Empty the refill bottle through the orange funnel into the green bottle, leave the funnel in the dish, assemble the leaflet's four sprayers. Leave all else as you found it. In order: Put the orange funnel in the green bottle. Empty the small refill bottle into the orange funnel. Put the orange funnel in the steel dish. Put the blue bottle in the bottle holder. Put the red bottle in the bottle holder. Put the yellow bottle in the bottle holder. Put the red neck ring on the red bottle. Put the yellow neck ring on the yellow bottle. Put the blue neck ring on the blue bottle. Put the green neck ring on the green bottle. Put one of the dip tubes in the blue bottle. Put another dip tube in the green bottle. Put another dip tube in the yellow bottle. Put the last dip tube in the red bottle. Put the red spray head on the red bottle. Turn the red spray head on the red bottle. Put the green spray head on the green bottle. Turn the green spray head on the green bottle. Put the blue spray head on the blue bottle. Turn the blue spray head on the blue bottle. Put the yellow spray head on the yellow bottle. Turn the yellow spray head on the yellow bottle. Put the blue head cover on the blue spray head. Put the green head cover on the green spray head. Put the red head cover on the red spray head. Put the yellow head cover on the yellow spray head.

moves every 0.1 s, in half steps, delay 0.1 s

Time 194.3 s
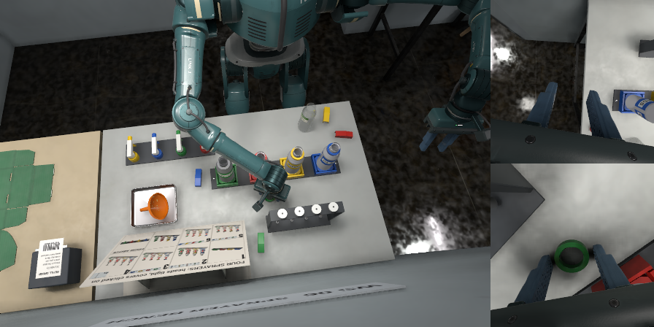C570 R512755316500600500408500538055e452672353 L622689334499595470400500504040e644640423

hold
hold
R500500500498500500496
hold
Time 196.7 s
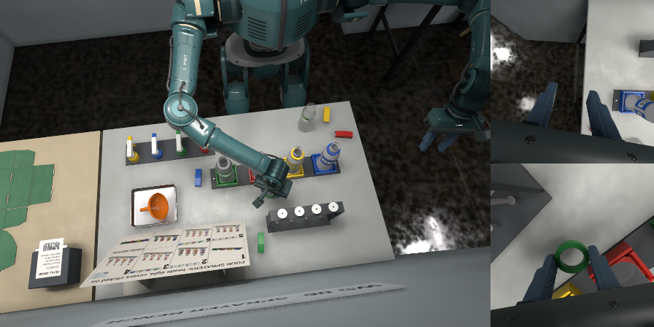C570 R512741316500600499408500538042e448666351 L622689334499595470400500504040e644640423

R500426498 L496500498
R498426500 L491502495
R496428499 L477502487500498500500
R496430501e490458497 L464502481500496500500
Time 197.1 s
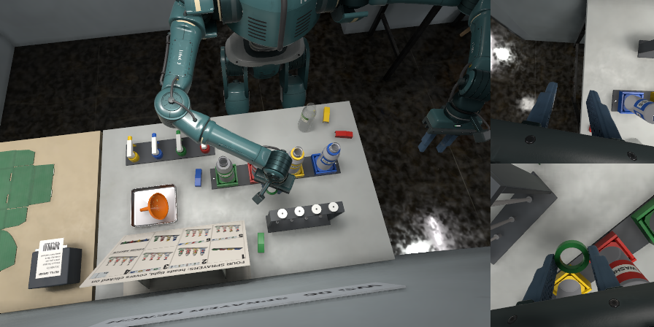C570 R511726316500600499408500538042e445658350 L620690334499595470400500504040e644640422

R494428503 L451500473500496500500
R489428505 L442500468500494500500
R485432506502498500500 L434502465500494500500e477480445
R477442509502496500500 L430504463500494500500
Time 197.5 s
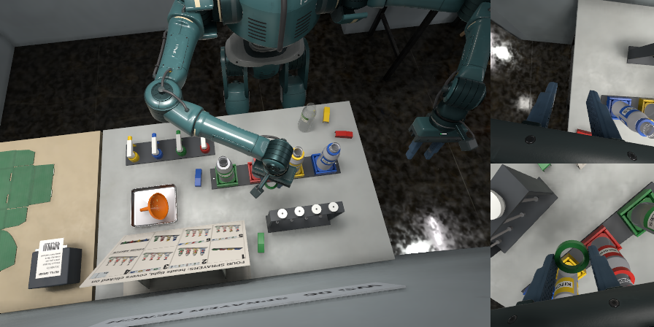C570 R510711317500600499408501538042e442650350 L610690328500595470400500500040e641638414

R466452514500492500500 L430504463500494500500
R455462518500490500500 L430504463500494500500
R442474525500486500500 L430502463498494500500
R434486530500480500500 L428504462498494500500
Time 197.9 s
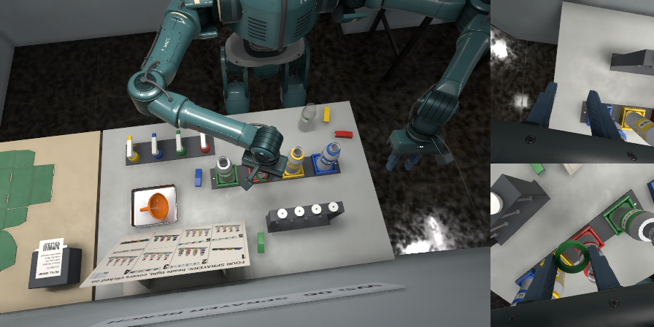C570 R502701320500600499405501532042e435644352 L595691320502595470400500496040e635635402

R429494531502478500500 L428504462500494500500
R429496531502478500500 L428502460500494500500
R431500531502478502500 L431500459500494500500e446488447
R433504534500480502500 L432502461500494500500
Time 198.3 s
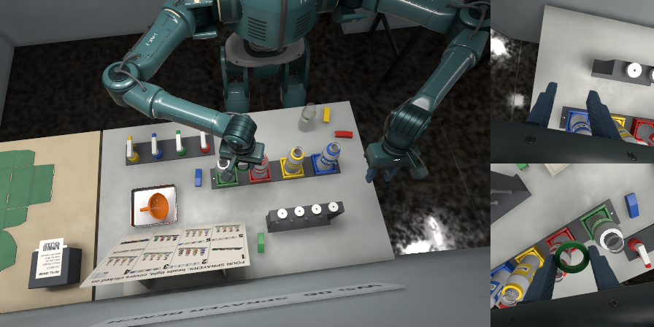C570 R487699327500600500401501517042e420644357 L579691311503595470400500491040e625634389

R442508529500484500500 L434506463498494500500
R453512524502488500500 L438514466
R467516518502492500500 L446520469500498502500
R478518515 L453524472500498502500
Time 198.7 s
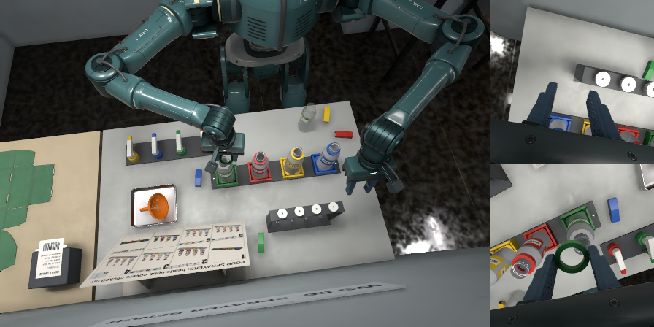C570 R475701333500600500400500506042e408645365 L566693304504595470401501488040e613633379

R487516510500498500500 L457530474
R493510505 L463530477
L470528482
R500502500 L478520485
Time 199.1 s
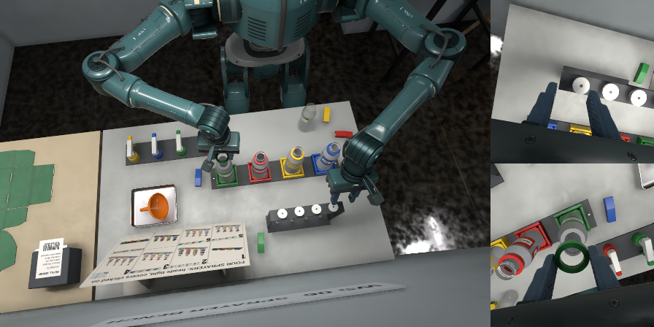C570 R473704335500600500400500504042e405646367 L557699299504595470401500487040e604637373

L483514490
L489508494
L496504498
hold
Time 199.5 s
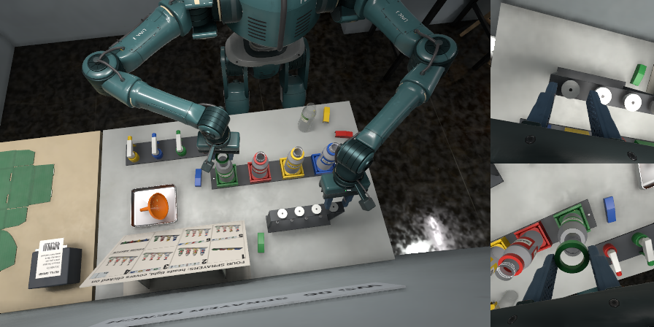C570 R473704335500600500400500504042e405646367 L554702297504595470401500487040e600639370

hold
L500500500
hold
R498502500 L500502500
